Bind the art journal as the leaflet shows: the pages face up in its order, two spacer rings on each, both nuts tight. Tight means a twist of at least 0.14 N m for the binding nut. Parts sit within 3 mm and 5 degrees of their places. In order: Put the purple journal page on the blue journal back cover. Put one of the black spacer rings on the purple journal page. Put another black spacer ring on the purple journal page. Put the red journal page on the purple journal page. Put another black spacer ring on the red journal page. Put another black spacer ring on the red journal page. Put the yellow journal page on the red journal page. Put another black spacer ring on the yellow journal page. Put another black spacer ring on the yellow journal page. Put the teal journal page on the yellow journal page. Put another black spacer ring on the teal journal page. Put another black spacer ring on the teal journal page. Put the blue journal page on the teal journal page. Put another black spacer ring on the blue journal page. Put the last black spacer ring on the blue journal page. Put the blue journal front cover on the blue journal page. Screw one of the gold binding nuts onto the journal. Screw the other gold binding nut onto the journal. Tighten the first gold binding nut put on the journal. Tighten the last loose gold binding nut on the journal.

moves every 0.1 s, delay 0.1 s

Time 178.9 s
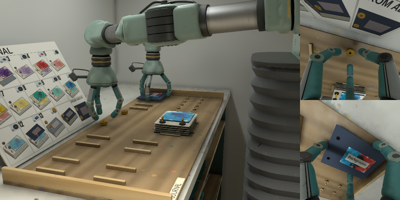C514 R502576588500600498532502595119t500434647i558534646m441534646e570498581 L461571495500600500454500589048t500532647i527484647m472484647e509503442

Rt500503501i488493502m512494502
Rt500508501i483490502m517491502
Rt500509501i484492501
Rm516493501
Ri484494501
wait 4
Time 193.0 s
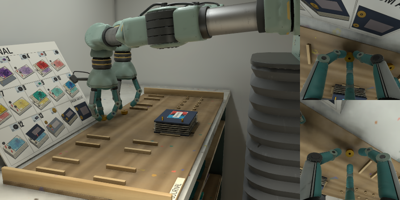C514 R475571527500600500531500595047t500468646i527516647m473515646e543497544 L462571495500600500454500589019t500517646i516491646m485491647e508503442

L511472496500492500500
L518474493500483499500
L523479491500474499500e493497475
L528486489500465500500e492502474
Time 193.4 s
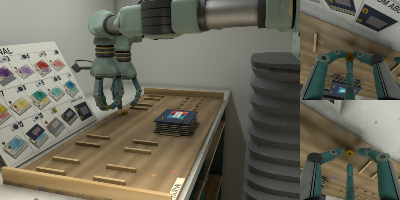C514 R475571527500600500531500595047t500468646i527516647m473515646e543497544 L466562493500600500438500579020t500517646i516491646m485491647e505498434

L530492489500459500500e494508475
L531496489500455500500t500496498i493502497m509505495
L532498489500453499500
L532499489500453499500
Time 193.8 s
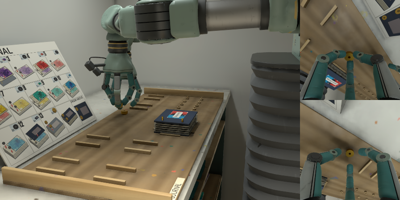C514 R475571527500600500531500595047t500468646i527516647m473515646e543497544 L477560490500600500407500536019t500517646i517490646m486492646e503501423

L532499489500453499500
L531498489500453500500i492504497m508502496
L531498489500453500500
L531498489500453500500
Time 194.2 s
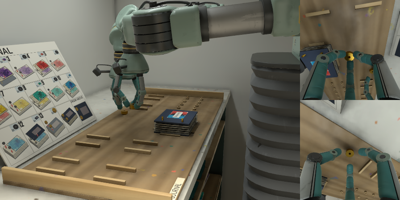C514 R475571527500600500531500595047t500468646i527516647m473515646e543497544 L488560486499600500402500479019t500517646i517490647m486492646e502506417

L530499489500453499500
L530499489500453499500e502514491
L530499490500453499500e501508492
L528500491499455500500e501506493
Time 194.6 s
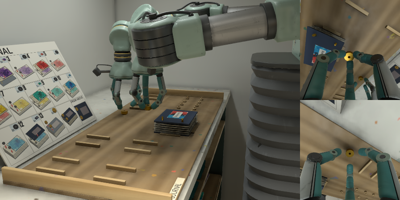C514 R475571527500600500531500595047t500468646i527516647m473515646e543497544 L499560482500600501431500428019t500517646i517490647m487492646e503511412

L524500492499458500500i492505497m508501498e501505496
L519501493500466500500e501505496
L516501495500475499500e500501496
L512503496500486499500e500500497
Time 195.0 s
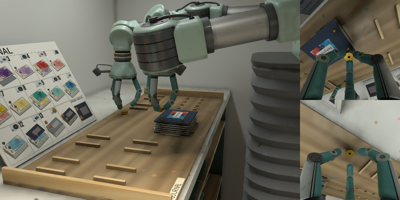C514 R475571527500600500531500595047t500468646i527516647m473515646e543497544 L506561479500600500469500405019t500517646i518491647m487491646e503512410

L507503497e500500499
L504502498e500500499
hold
L502499500500500500500
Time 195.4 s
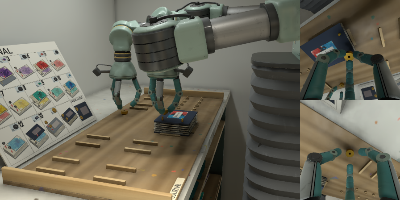C514 R475571527500600500531500595047t500468646i527516647m473515646e543497544 L508562478500600500474500403019t500517646i518491647m487491646e503512409

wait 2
L501498500
Lt500497499i490504495m507502496
L500498501
L499498501
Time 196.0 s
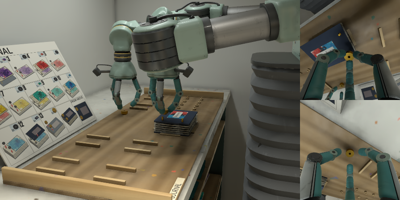C514 R475571527500600500531500595047t500468646i527516647m473515646e543497544 L508562479500600500474500403019t500517646i518491647m487491646e503512409

hold
hold
L501499500
R503498499
hold
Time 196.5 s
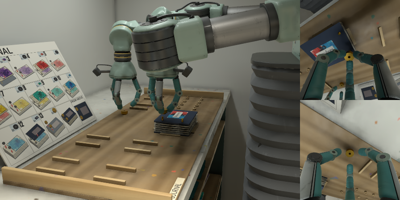C514 R475571527500600500531500595047t500468646i527516647m473515646e543497544 L507562479500600500474500403019t500517646i518491646m487491646e503512409

R503502500i499499500m501500500 L500501500
R502509500t500504499i494497498m505497498 L498504501
R503514500t500503500i497499500m502499500 L497506502m506502498
R503515499t500502500i497499500m503499500 L499505501
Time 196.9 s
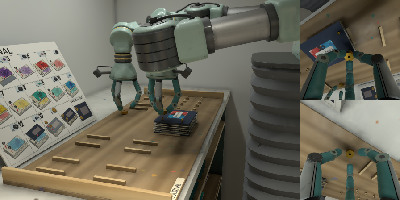C514 R475574527500600500531500595041t500471646i524514646m476514645e543499544 L506563479500600500474500403019t500517646i518491646m487492646e503513410

R503511500t500505499i493496498m507496498 L500503500
R502506500t500501500i499499500m501499500 L501501500
Rt500505499i495497498m505497498
Rt500498501i504502502m496502502 L501501499
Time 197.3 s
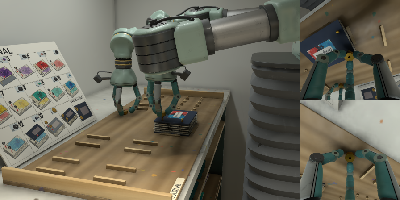C514 R475577527500600500531500595034t500474646i521512645m479512645e543501543 L506564479500600500474500403019t500517646i517490646m486492646e503513410

hold
L502501499i492505497m507501497
hold
hold
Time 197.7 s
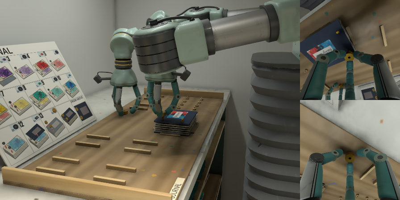C514 R475577527500600500531500595040t500472646i524514647m476514647e543501543 L506564479500600500474500403019t500517646i517491646m486492646e503513410

L502501500
hold
L501502500
L501503499
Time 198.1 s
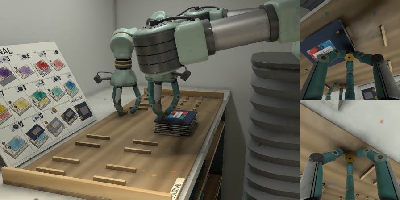C514 R475577527500600500531500595040t500472646i524514647m476514647e543501543 L506564479500600500474500403019t500517646i517491646m486492646e503513410

L501503499
L501503499
hold
hold
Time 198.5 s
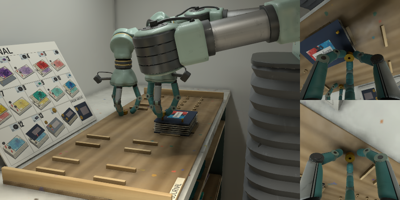C514 R475577527500600500531500595040t500472646i524514647m476514647e543501543 L506565479500600500474500403019t500517646i517491646m487491646e504514410

Rt500504500i495497500m505497500 L500499500
L500498500
Rt500505500i495497500m505497500 L500498499
Rt500504501i495497500m505497500 L501499498
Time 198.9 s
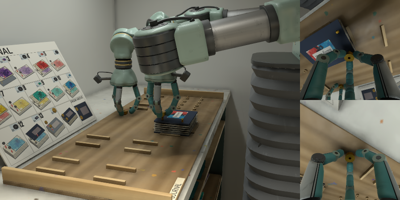C514 R475577527500600500531500595031t500476646i520511647m480511647e543501543 L506565479500600500474500403019t500517646i518491647m487491646e503514410

Rt500504500i495497500m505497500
Rt500505500i495497500m505497500 L503499498
Rt500506500i495497500m505497500 L504499499
Rt500505500i499499499m501499499 L504500500
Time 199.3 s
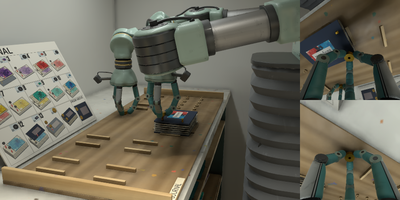C514 R475577527500600500531500595021t500481647i516509648m484509648e543501543 L506565479500600500474500403019t500517646i518491647m487491646e503514409

Rt500503498i495497497m505497497 L502500502
Rt500505497i491495495m509495495 L501499503
L499498502
L499498501
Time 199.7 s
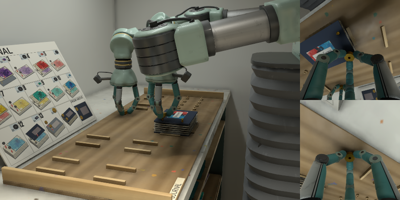C514 R475577527500600500531500595020t500481647i515509647m485508647e543501543 L506565479500600500474500403019t500518647i518491647m487491646e504514410

Rm508496497 L499499500i490504495m505501498
L499499499
L500499498
L501499498
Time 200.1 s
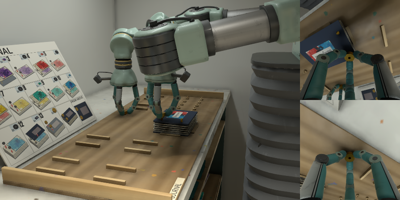C514 R475577527500600500531500595020t500481647i515509647m485508647e543501543 L506565479500600500474500403019t500518646i517491646m486491646e504514410

L502499498
L503499499
L503499500
L503499501
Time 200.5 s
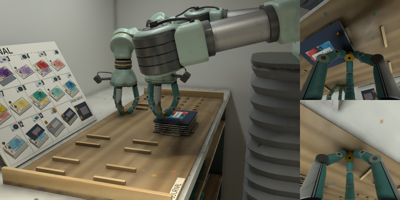C514 R475577527500600500531500595020t500481647i515509647m485508647e543501543 L506565479500600500474500403019t500517646i517491646m486491646e504514409

L502499502
L501499502
hold
L501499500
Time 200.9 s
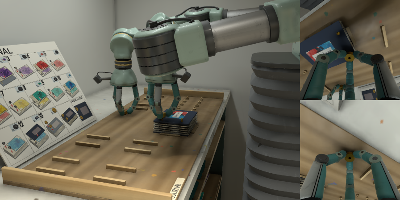C514 R475577527500600500531500595020t500481647i515509647m485508647e543501543 L506566479500600500474500403019t500518647i517491646m486491646e504514410

hold
hold
L501500500
L501501499
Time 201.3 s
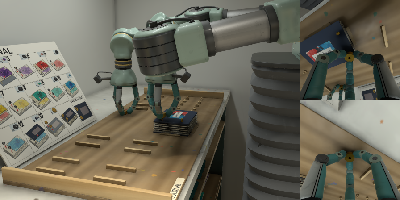C514 R475577527500600500531500595020t500481647i515509647m485508647e543501543 L506566479500600500474500403019t500518647i517491646m486491646e504514410

hold
L501500500
Lt501495498i492505496
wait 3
Rt500505497i493495496m508497496
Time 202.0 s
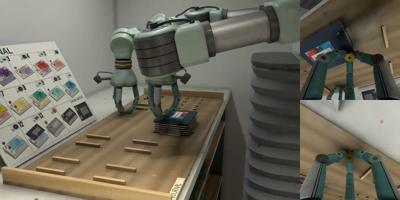C514 R475577527500600500531500595020t500481647i515509647m485508647e543501543 L506566479500600500474500403019t500518647i517492646m486491646e504515410

hold
hold
hold
hold
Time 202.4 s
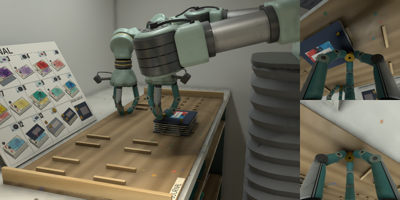C514 R475577527500600500531500595020t500481646i516508647m486509646e543501543 L506566479500600500474500403019t500518647i517492646m486491646e504515410

Ri492497497m507497497 L501500500t500497499i496502498m503501499
Lt500499500i499500500m501500500
Lt500502500i501499500m499499500
Lt500503500i502499500m497498500
Lt500504500i503498500m496498500
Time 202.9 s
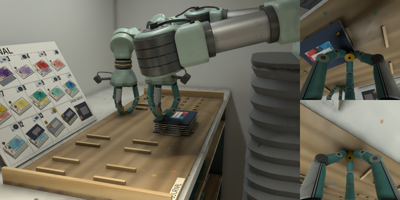C514 R475577527500600500531500595020t500481646i516509647m486509647e543501543 L506567479500600500474500403022t500519647i518491646m485491646e504515410

hold
Lt500502500i501499500m497499500
Lm498499500
Lm498499500
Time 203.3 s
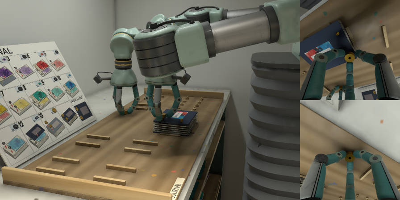C514 R475577527500600500531500595020t500481646i515509647m486509647e543501543 L506567479500600500474500403030t500523647i520489646m480488646e504515410

L501498500i500499500
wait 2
L503499499500502500500t500494499i496502500m503502500
L504499499500507500500
L504499499500525501500t500495500m503502500
L502499499500545501500t500501500i496502500m504502500
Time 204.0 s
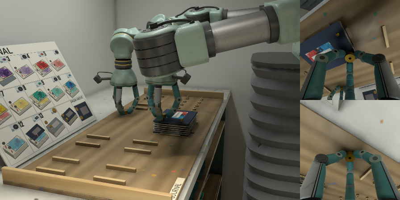C514 R475577527500600500531500595020t500481646i515509647m486509647e543501543 L507567479500600500469500405024t500519646i518490646m482490646e504514409

L502499500500558500500i496502500m501501500
Rt500505499i491496496m507496497 L501499500500562500500i499501500m499500500
L501499500500562500500t500493498i495503497m505503497
L501498500500562500500t500488496i490506494m512507494
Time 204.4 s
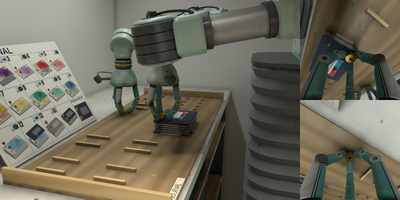C514 R475577527500600500531500595020t500481646i515509647m485509647e543501543 L507567479500600500415500448023t500521647i516491647m483490647e502507409

L501498500500562500500t500485494i485509491m517509491
L501498500500562500500
L501498500500563500500
L502498500500563500500i486510491
